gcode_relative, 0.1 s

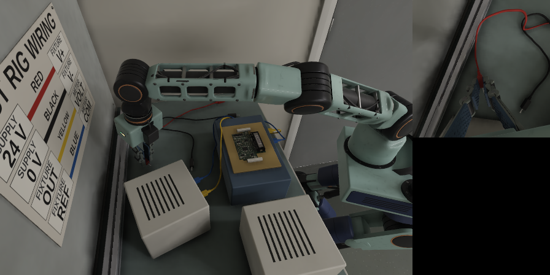R 672 281 903, 19 -8 -98, -41 -91 0, 11. Base. Camera 344 666 1447, 24 -66 -71, -95 -30 -4

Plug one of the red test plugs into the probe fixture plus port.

G91 G1 X-1.9 Y-20.5 Z14.5 A0.0 B0.0 C2.5 S0.0
